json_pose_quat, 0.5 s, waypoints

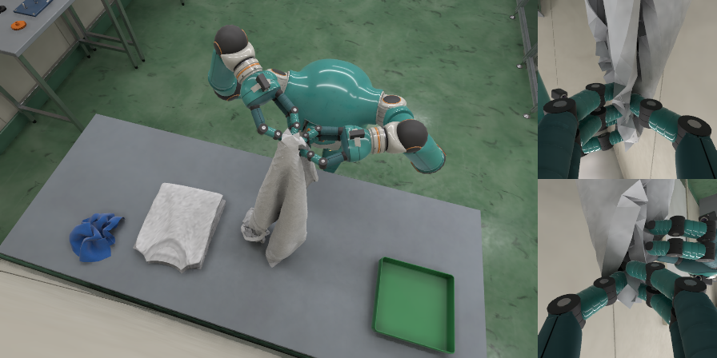R 569 -73 681, 56 71 -43, -78 62 0, 0, tips 0 -8 145, 12 7 146, -12 8 147. L 564 -30 636, 31 -93 -18, 95 32 0, 0, tips 0 7 142, 12 -10 145, -12 -9 145. Base. Camera 961 -3 1218, -45 -13 -88, -28 96 1
{"right": {"position": [0.569, -0.073, 0.681], "rotation": [0.483, -0.369, 0.760, 0.232], "gripper": 0.000, "thumb": [0.000, -0.008, 0.145], "index": [0.012, 0.007, 0.146], "middle": [-0.012, 0.008, 0.147]}, "left": {"position": [0.564, -0.030, 0.636], "rotation": [0.519, 0.448, 0.625, -0.373], "gripper": 0.000, "thumb": [0.000, 0.007, 0.142], "index": [0.012, -0.010, 0.145], "middle": [-0.012, -0.009, 0.145]}, "base": [0.000, 0.000, 0.000]}

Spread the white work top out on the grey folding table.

{"right": {"rotation": [0.483, -0.369, 0.759, 0.232], "gripper": 0.016, "thumb": [0.000, -0.018, 0.146], "index": [0.012, 0.017, 0.147], "middle": [-0.012, 0.017, 0.147]}, "left": {"position": [0.563, -0.030, 0.636], "thumb": [0.000, -0.012, 0.132], "index": [0.012, 0.008, 0.137], "middle": [-0.012, 0.007, 0.137]}}
